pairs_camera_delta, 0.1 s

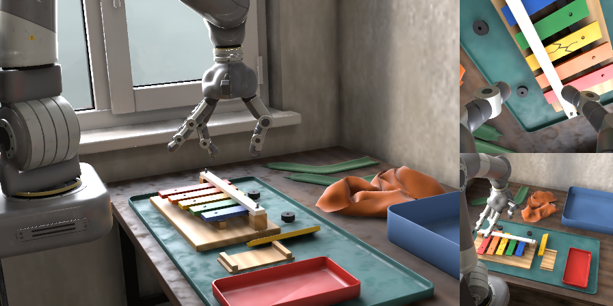R 8 -14 1210, 6 96 26, -99 2 14, 64, tips 0 -45 175, 30 123 159, 0 42 178, -30 125 157. Camera 1197, -5 -97 -25

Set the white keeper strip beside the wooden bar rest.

position x=-3 y=+4 z=-2 rotation rx=-0.7 ry=-3.0 rz=-0.3 grip=+2 thumb thumb_x=+0 thumb_y=+0 thumb_z=+0 index index_x=+0 index_y=+3 index_z=-2 middle middle_x=+0 middle_y=+1 middle_z=+0 ring ring_x=+0 ring_y=+1 ring_z=+0
